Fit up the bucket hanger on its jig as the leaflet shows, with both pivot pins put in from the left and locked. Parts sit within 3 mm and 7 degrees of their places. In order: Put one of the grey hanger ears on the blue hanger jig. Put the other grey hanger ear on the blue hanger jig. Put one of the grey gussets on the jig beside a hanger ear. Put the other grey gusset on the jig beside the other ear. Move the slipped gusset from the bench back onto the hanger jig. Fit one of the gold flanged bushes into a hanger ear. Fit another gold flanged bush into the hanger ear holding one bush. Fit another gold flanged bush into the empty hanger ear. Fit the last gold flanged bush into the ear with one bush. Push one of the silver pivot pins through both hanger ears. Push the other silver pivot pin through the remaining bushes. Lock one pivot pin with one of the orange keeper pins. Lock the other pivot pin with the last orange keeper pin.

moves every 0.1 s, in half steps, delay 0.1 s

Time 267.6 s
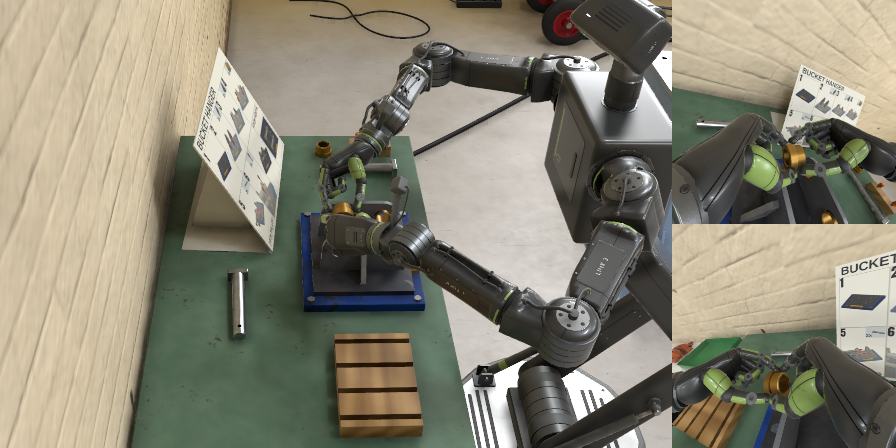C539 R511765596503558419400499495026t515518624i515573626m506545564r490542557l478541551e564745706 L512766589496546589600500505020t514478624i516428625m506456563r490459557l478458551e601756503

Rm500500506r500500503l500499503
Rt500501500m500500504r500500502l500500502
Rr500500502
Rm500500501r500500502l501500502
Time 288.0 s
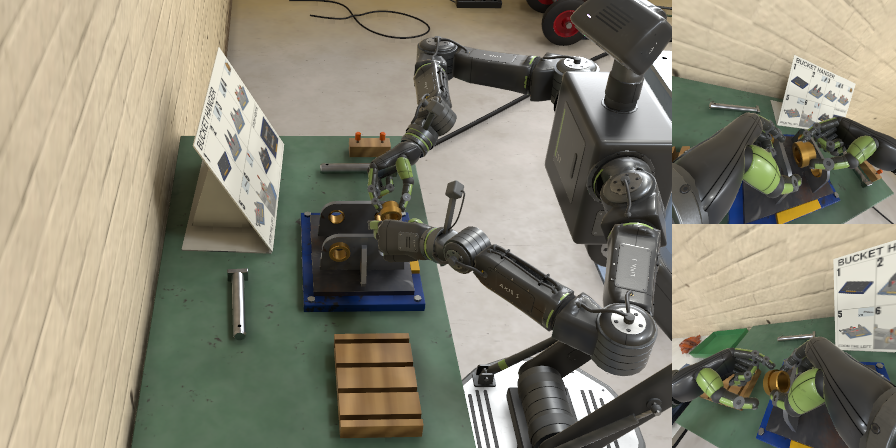C539 R535765597503558418400500496017t516524624i516567625m507545562r490543556l478542551e567746713 L536767586497549587600501504036t515488624i515417625m506456574r490460566l478461560e619750494

L502492518
L501494513
L503496508
hold
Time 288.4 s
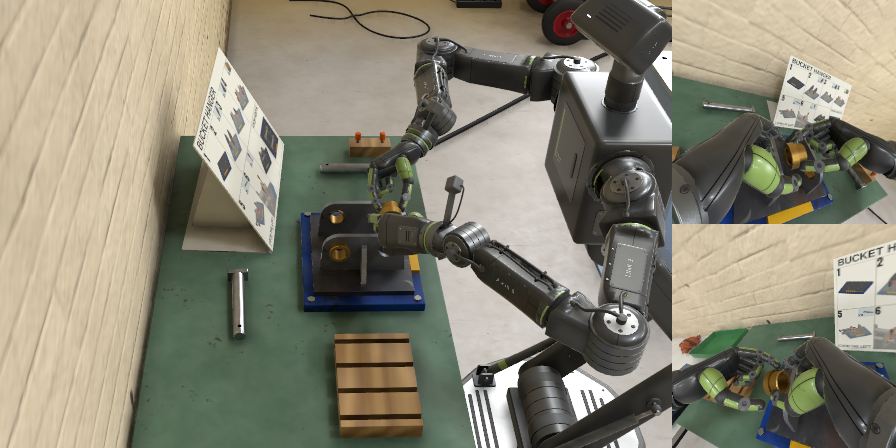C539 R535765597503558418400500496017t516524624i516567625m507545562r490543556l478542551e567746713 L536766590497547588600500503036t515488624i515417625m506456574r490460566l478461560e617751495

hold
L502498503
hold
Lt500494500i500505500
hold
Li500505500
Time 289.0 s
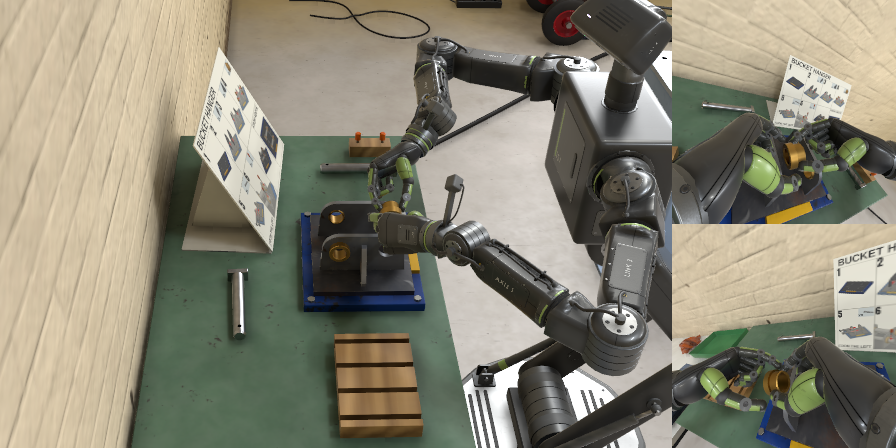C539 R535765597503558418400500496017t516524624i516567625m507545562r490543556l478542551e567746713 L536766590497547588600500503035t515487624i515418625m506456574r490460566l478461560e617751495

Lt500496500i500505500
Lt500497500i500505500
Lt500497500i500505500
Lt500496500i500499500
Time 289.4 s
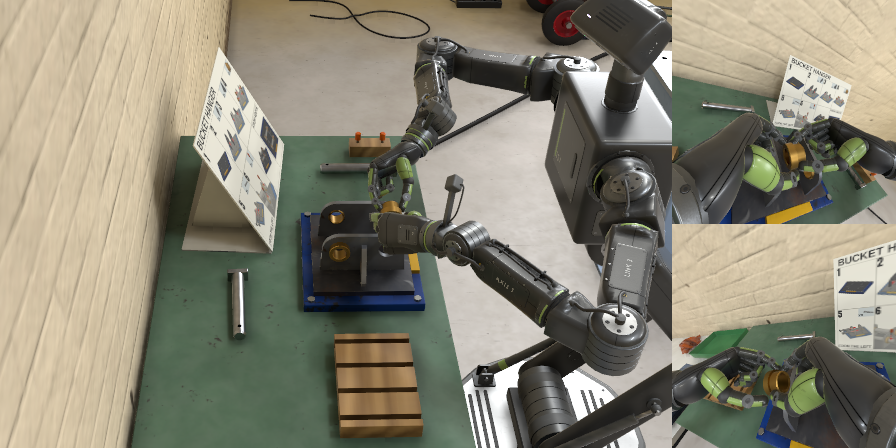C539 R535765597503558418400500496017t516524624i516567625m507545562r490543556l478542551e567746713 L536766590497547588600500503026t515481624i515424626m506456574r490460566l478461560e617751495

hold
Lt500496500
Lt500496500
Lt500499500
Lt500492498i500510498m500500499r500500499l501500499
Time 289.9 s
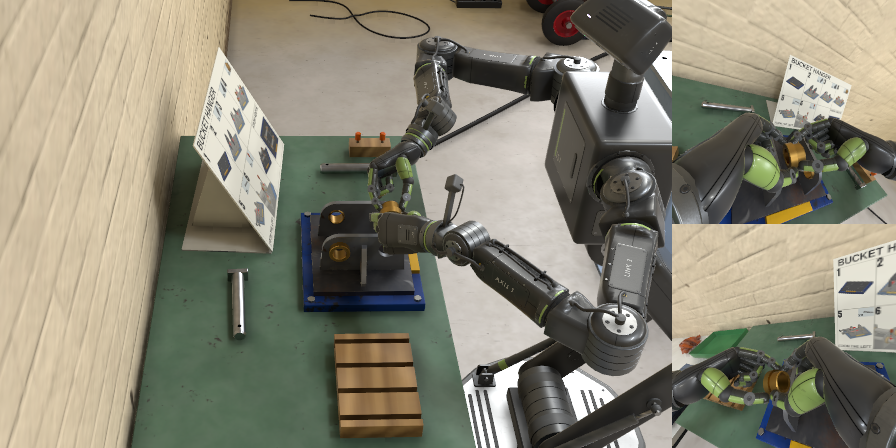C539 R535765597503558418400500496017t516524624i516567625m507545562r490543556l478542551e567746713 L536766590497547588600500503022t516477624i515423626m506456574r490460566l478461560e617751495

Lt501483495i502520496m500500497r500500497l501500497
Lt502475492i503526493
Rt504520495 Lm500500497r500500497l501500497
Lm500500497r500500497l501499497
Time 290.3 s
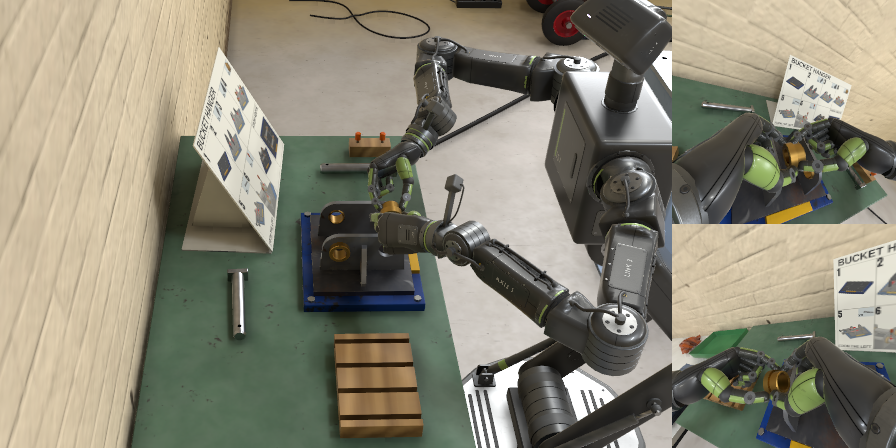C539 R535765597503558418400500496017t516524624i516567625m507545562r490543556l478542551e567746713 L536766590497547588600500503019t516475624i515426625m506456572r490460564l479461557e617751495

Lm500500497r500500497
Lm500500497r500500497l500500498
Lm500500497r500500497l500500498
hold
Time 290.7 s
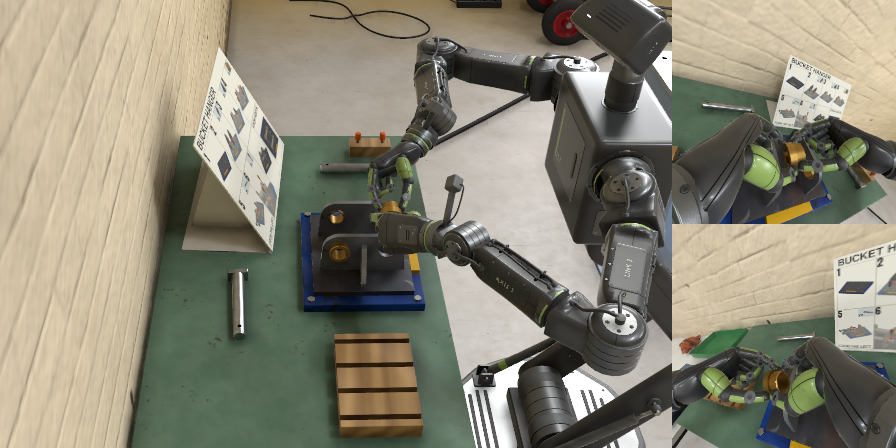C539 R535765597503558418400500496017t516524624i516567625m507545562r490543556l478542551e567746713 L536766590497547588600500503019t516475624i515426625m506456567r491460560l479461554e617751495

Lm500500497r500499498l500499498
L502498503
hold
Lm500499498r499499499l500499499
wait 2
Rt501510498i501490498 Li503525494r500499499
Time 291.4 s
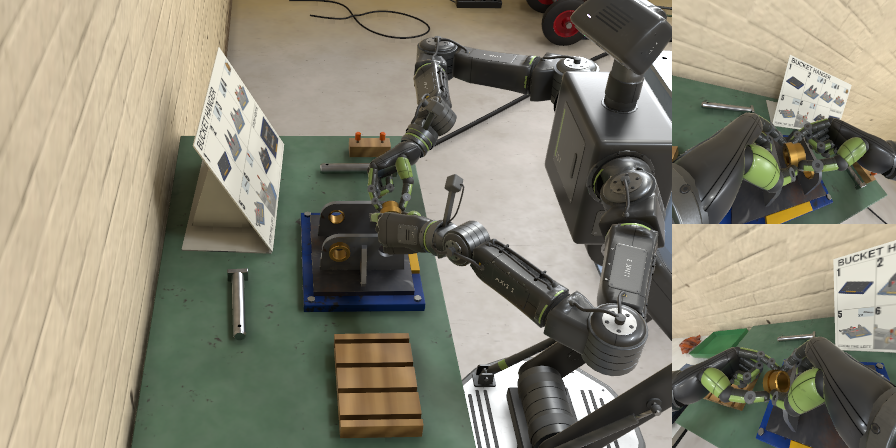C539 R535765597503558418400500496017t516524624i516567625m507545562r490543556l478542551e567746713 L536766590497547588600500503019t516475624i515426625m506455563r490459557l478459551e617751495

Rt501500500i500499500
Rt500498500i500502500
Rt500496500i500504500 L502496503
Rt500492500i500509500m500499503r500499502l500499501
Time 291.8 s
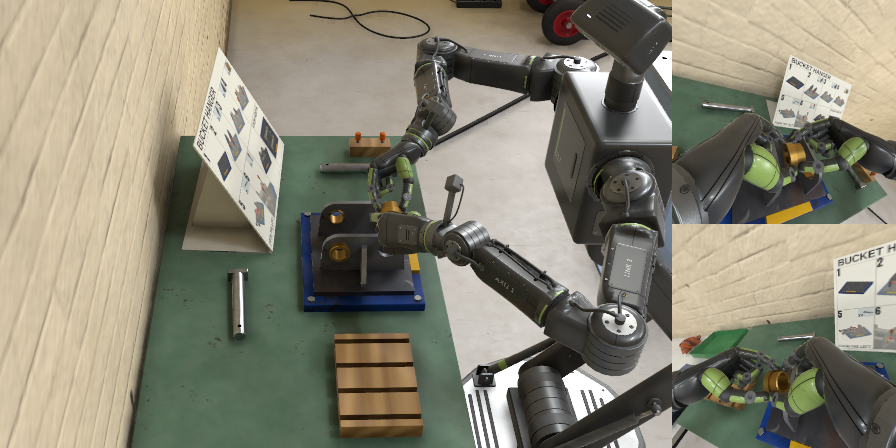C539 R535765597503558418400500496020t516522624i515569626m507545562r490543556l478542551e567746713 L536766590497547588600500503019t515475624i516426625m506455563r490458556l478459551e617751495

Rm500499506r500496504l501498504
Rt499496500r500499505l500499503
Rt499500500m500500506r500499503l501498505
Rm500500506r500501504l500500503
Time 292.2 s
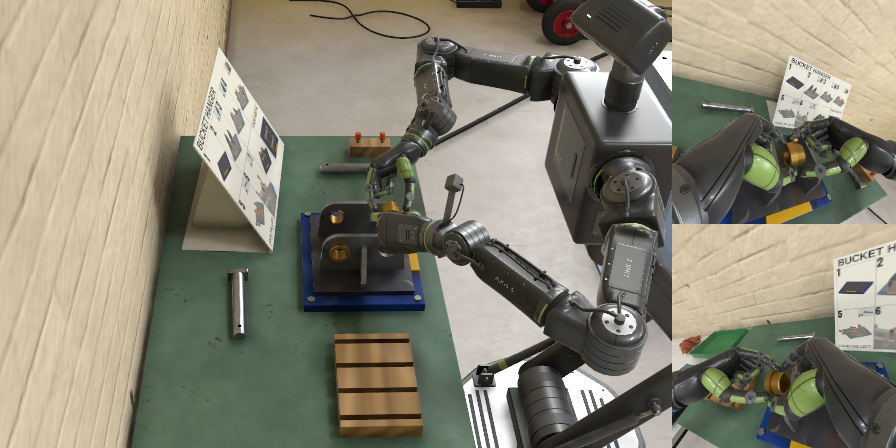C539 R535765597503558418400500496030t516515624i515577626m507544568r490541560l478541554e567746713 L536766591497547588600500503019t515475624i516426625m506455563r490458556l478459551e616751495

Rl500500503
Rr500501503l500500502
Rm500500501r500500502
hold
Rr500499501l501500501
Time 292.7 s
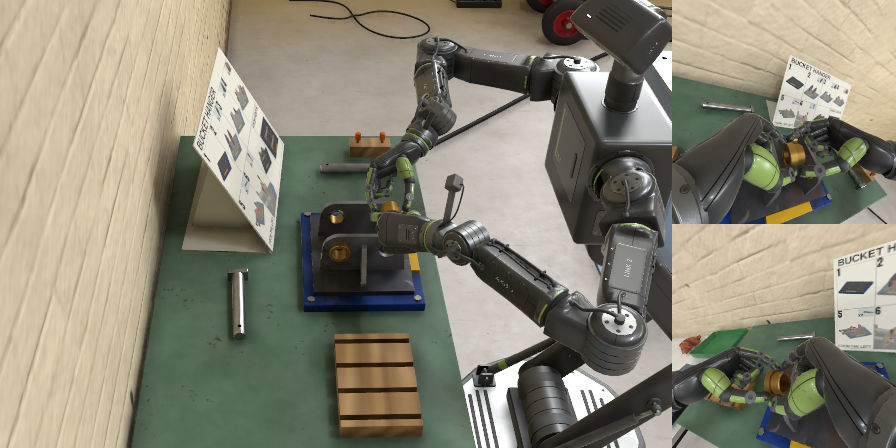C539 R535765597503558418400500496029t515516624i515577626m507544574r490541565l478540558e567746713 L536766591497547588600500503019t515475624i516426625m506455563r490458556l478459551e616751495

Rr500499501
R502496511 L502502492498500501500
R501494523l500499501 L503512472495500503500
R492496529507500500500r500500501 L503522465489498509500
R479506523520500501500 L504528469481498515500
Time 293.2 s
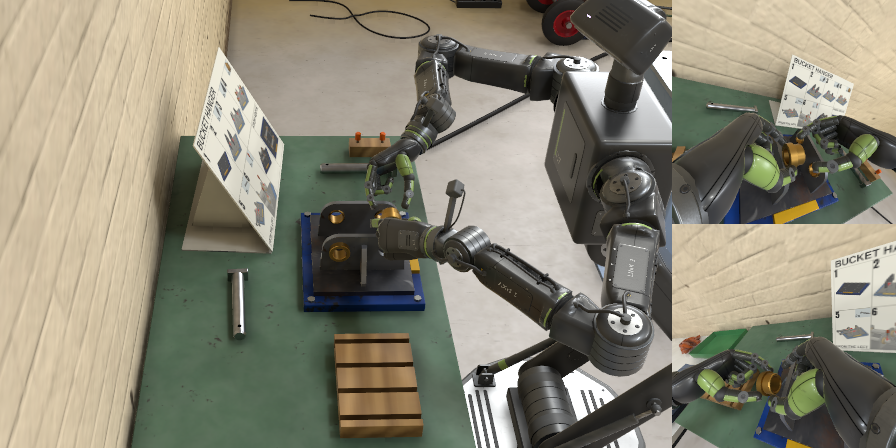C539 R534765600503558419400500496029t515516624i515577626m507544574r490540566l479539560e568745715 L536768586496550587600502504019t515475624i516426625m506455563r490458556l478459551e619751494

R469514515527500502500 L503534475476498518500
R467518507530500502500 L501538480474496519500
R468520502532500501500e484462465 L503542491476498518500
R469524501530500502500e485466462 L506550501478498517500
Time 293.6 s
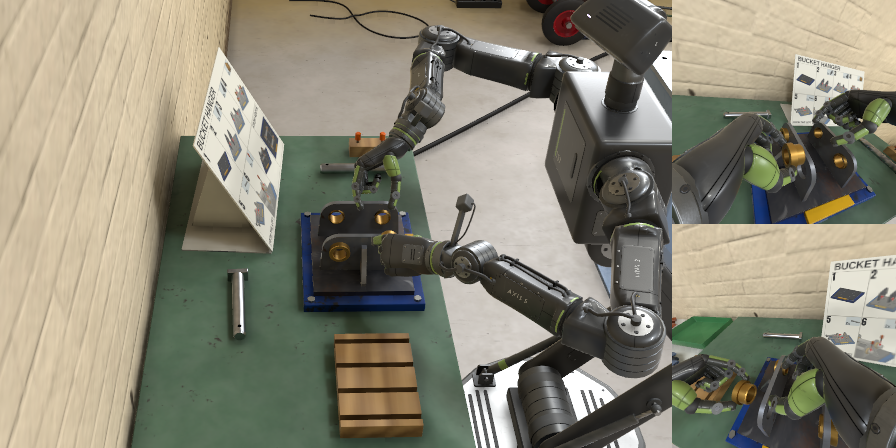C539 R527769603503574432400500496029t515516624i515577626m507544574r490540566l478539560e567739713 L536777581486563576599516504019t515475624i516426625m506455563r490458556l478459551e623750493

R476532499527502502500e486480464 L504550507481498512500
R486540497522502500500e487496465 L504540509487498509500
R494538494516500502500e490506473 L504524509491500508500
R500532496510500501500e492506477
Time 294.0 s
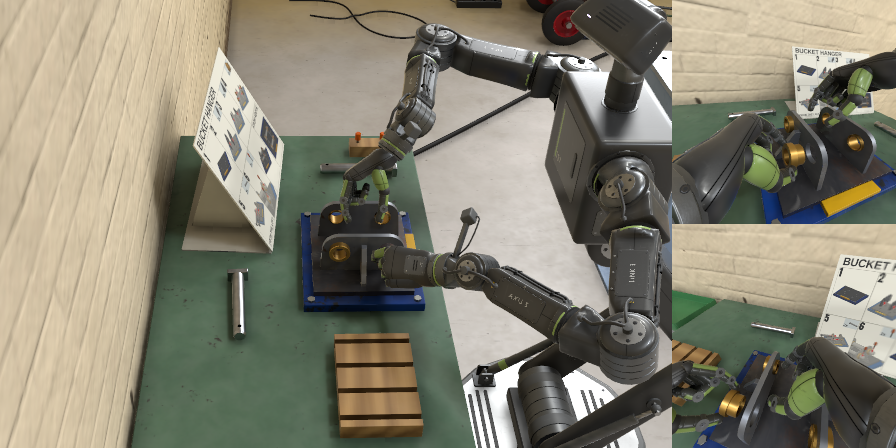C539 R522777603502585447400500496029t515516624i515577626m507544574r490540566l478539560e564734705 L536788581480570568597525503019t515475624i516426625m506455563r490458556l478459551e623755494

R503520498506500501500 L502498503t504476493r500499499
hold
hold
hold
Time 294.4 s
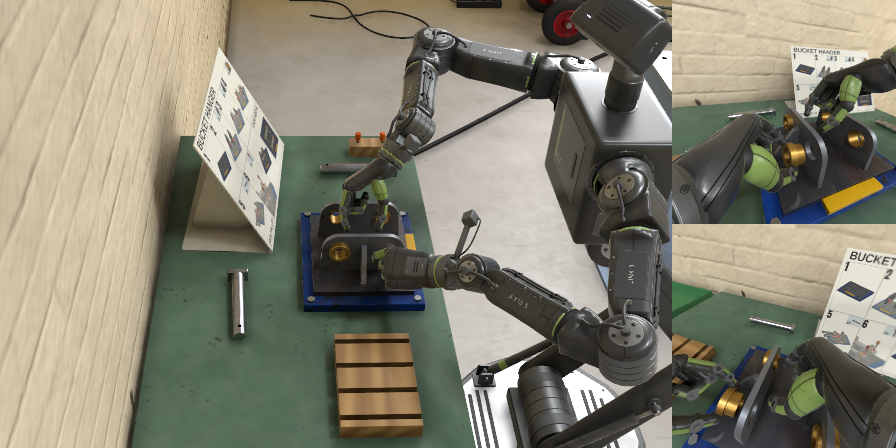C539 R522781602502587450400499496029t515516624i515577626m507544574r490540566l478539560e563735702 L536788581479571568596526503020t516475624i516426625m506455563r490457556l478459551e622756494

R501498502
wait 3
R503498501 L502496503502500499500
R502498496 L502496506504500500500
R503498493 L504496509506500501500
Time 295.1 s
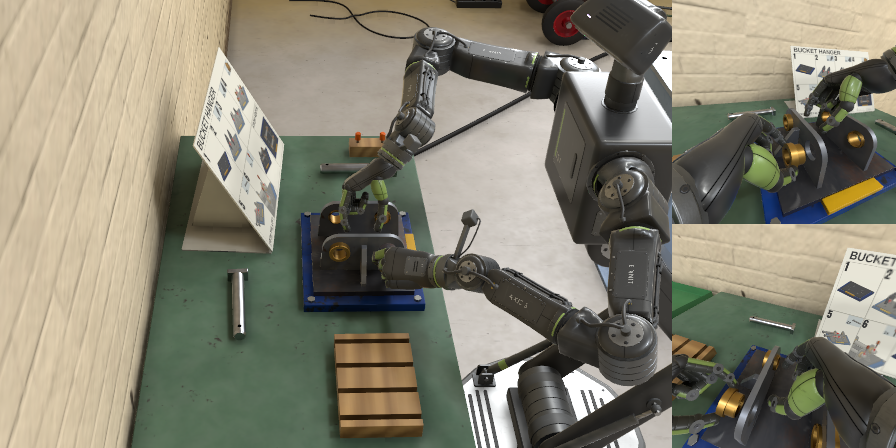C539 R522781602502587450400499496029t515516624i515577626m507544574r490540566l478539560e562735702 L536788581479570568597526503020t516475624i516426625m506455563r490457556l478459551e622756494

R503496491 L505496511506502501500
R503496491 L503494512507502500500
R503498491 L502496511
R503498493 L503496512503500501500
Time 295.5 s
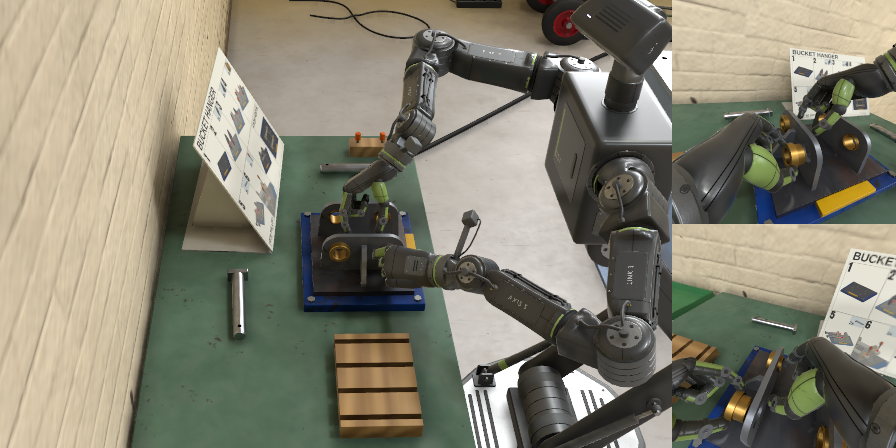C539 R523781600502587450400500496029t515516624i515577626m507544574r490540566l478539560e562735700 L536788583480567571597526503020t516475624i516426625m506455563r490457556l478459551e622757494

R503498493 L501496513
R503498493 L501498513
R502498496 L501498513
L503498515
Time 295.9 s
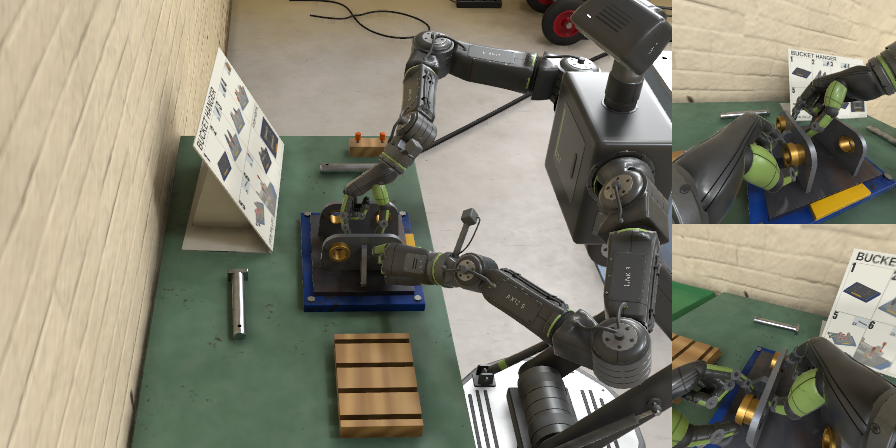C539 R523781598502587450400500496029t515516624i515577626m507544574r490540566l478539560e561735698 L536788586479566572596526504020t516476624i516426625m506455563r490457556l478459551e621759495

L501498513
L503498512
L501498513e489502505
L501498513
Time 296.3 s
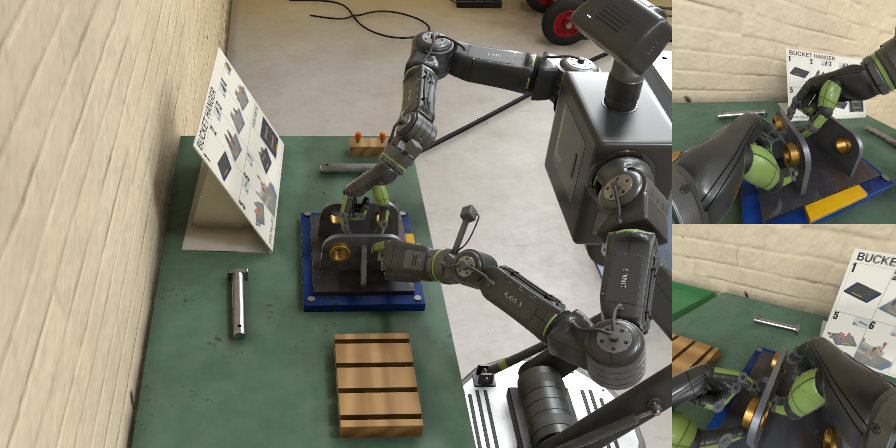C539 R523781598502587450400500496029t515516624i515577626m507544574r490540566l478539560e561735698 L536788588479566572596526504020t516476624i516426625m506455563r490457556l478459551e619761496

Ri500500499 L502498511
hold
L503498508
Rt502500500 L503498505
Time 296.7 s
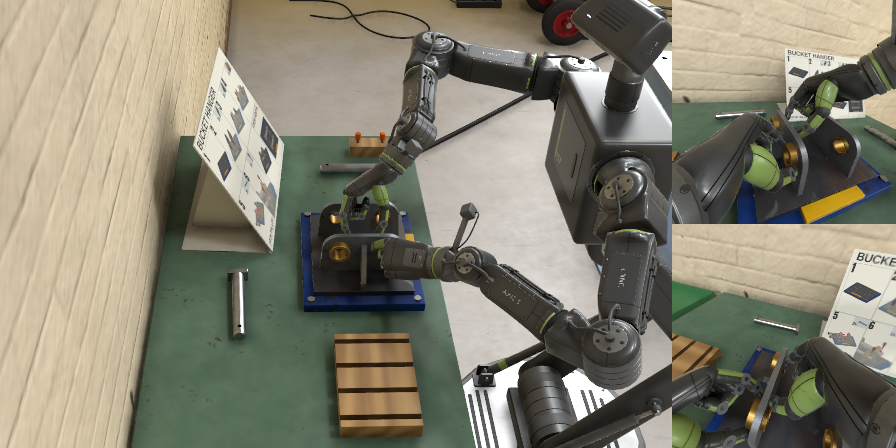C539 R523781598502587450400500496029t514516624i515578625m507544574r490540566l478539560e561735698 L536788590479566572596526504020t516475624i515426625m506455563r490457556l478459551e618761496

L503498501
L503498501
Rt503500500i500500501 L503498501
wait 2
Lt501484496i501516496
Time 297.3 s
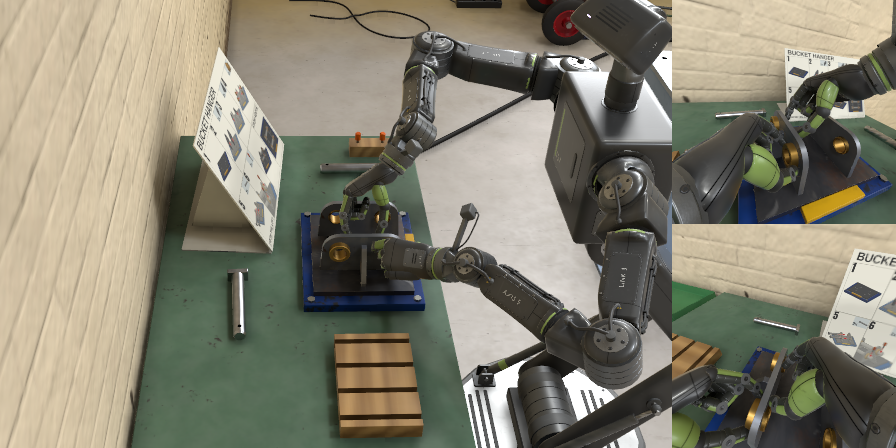C539 R523781598502587450400499496029t514516624i515578626m507544574r490540566l478539560e561735698 L536788589479566572596526504020t516475624i516426625m506455563r490457556l478459551e618761496

Lt500496499i500504499
Lt500502500i500499500
Lt501504500i501497500
Rt503500501 Lt501509500i501494500m500500501r500500501l500500501
Lt500509500i500494500m500501505r500501503l500501503
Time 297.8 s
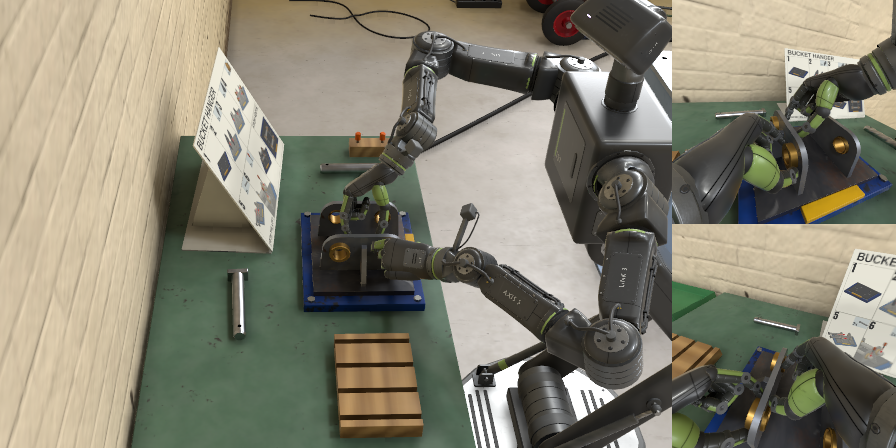C539 R523781598502587450400499496029t515516624i515578626m507544574r490540566l478539560e561735698 L536788589479566572596526504024t516479624i516423625m506455563r490457556l478459551e619761496

Lt499506500i499498500m500501506r500503505
Rt502499500 Lt499502500i499502500m500500506r500502506l501502506
Lm500500506l500500504
Lm500500505l500500503
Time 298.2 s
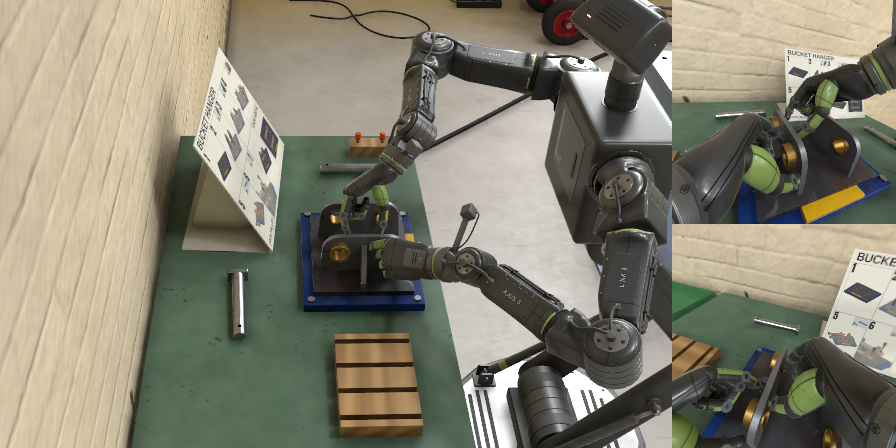C539 R523781598502587450400499496029t515517625i515578626m507544574r490540566l478539560e561735698 L536788589479566572596526504033t515486624i515420625m506456569r490460562l479461556e619761496

Lr500500502l500500502
Lm500500502r500500502
Lr500500502
Rt502499500 Lr500500502l500500501
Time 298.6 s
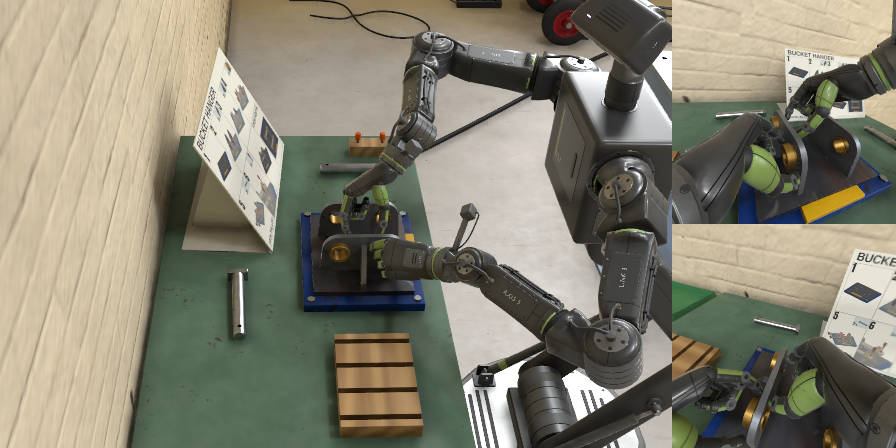C539 R523781598502587450400499496029t515516625i515578626m507544574r490540566l478539560e561735698 L536788589479566572596526504032t515486624i515421625m506456574r490460564l478461559e619761496

Rt502499499
hold
hold
L503498493
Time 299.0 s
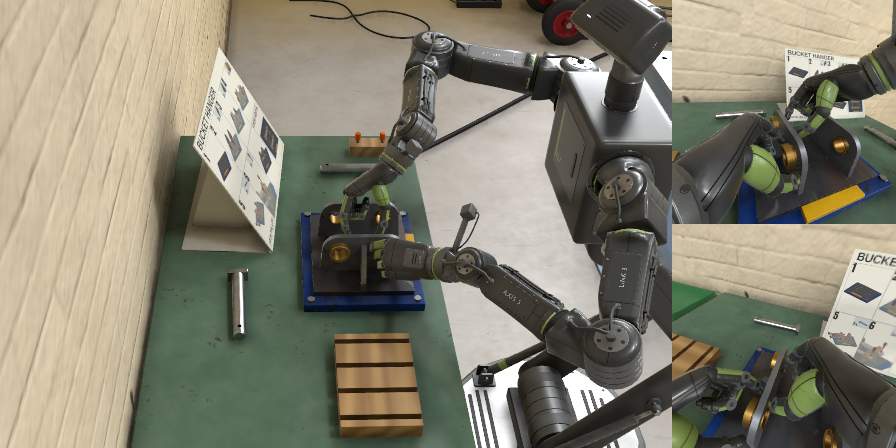C539 R523781598502587450400499496030t515516624i515578626m507544574r490540566l478539560e561735698 L536788589479566572596526504032t515486624i515421625m506456574r490460566l478461559e619761496

L505496485
L511494484
Rt501500501 L520490490
L527488497
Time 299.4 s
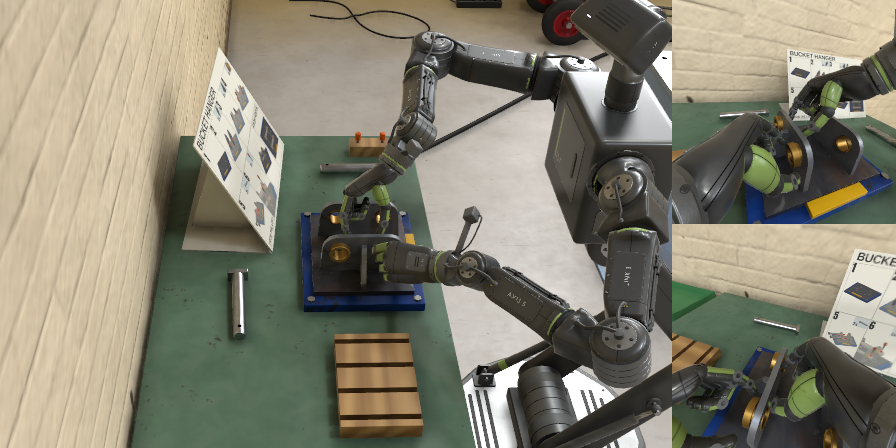C539 R523781598502587450400499496030t515516624i515578626m507544574r490540566l478539560e561735698 L537787586479566572596526504032t515486624i515421625m506456574r490460566l478461559e621758495

L528490506
L519494511
Rt501500500 L509496513t500499500
L503498515
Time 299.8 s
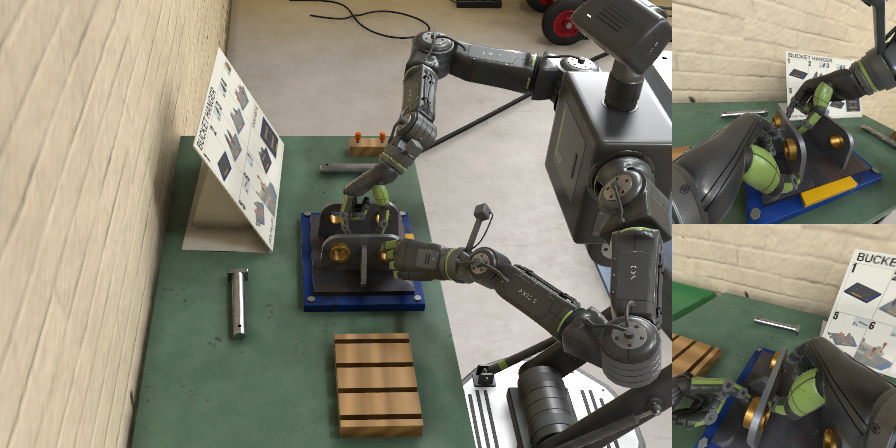C539 R523781598502587450400499496030t515516624i515578626m507544574r490540566l478539560e561735698 L542786587479566572596526504033t515486624i515419625m506456574r490460566l478461559e624757494

L501500513i501502500
R503498501 Li501503500
hold
R502498503t503501500 L503500505i501504500
L503500501i501505500
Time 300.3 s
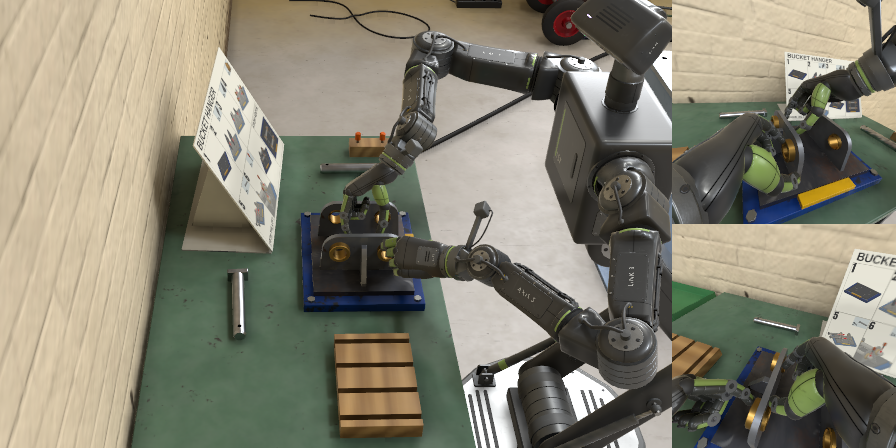C539 R523781598502587450400500496030t514516624i515578626m507544574r490540566l478539560e561735698 L542785588478566572596527504032t515485624i514419625m506456574r490460566l478461559e623758494

R502498506 L503500498
L503500493i501505500
Rt501500500 L504500488i501505500
Rt499500500 L504498483i500501500
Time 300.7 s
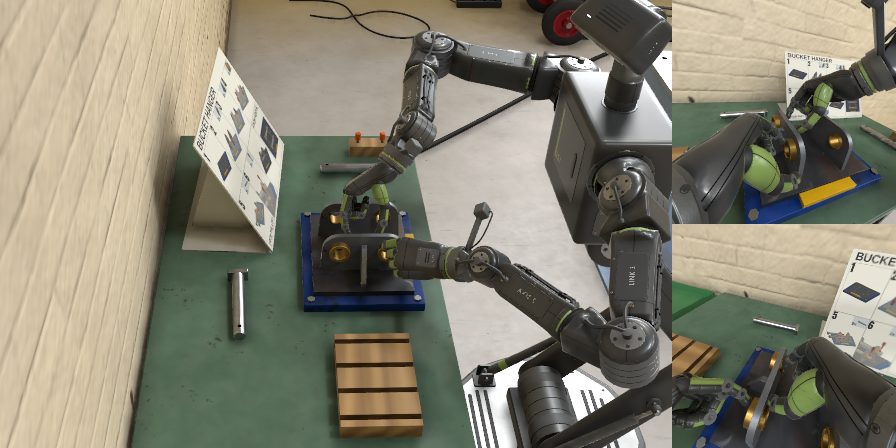C539 R523781598502587450400499496029t517517624i515577626m507544574r490540566l478539560e562735699 L542786587479566572596526504031t515485624i515422625m506456574r490460566l478461559e624757494

Rt498500500 L502498489i500498500
Li499497500
R502498503
hold
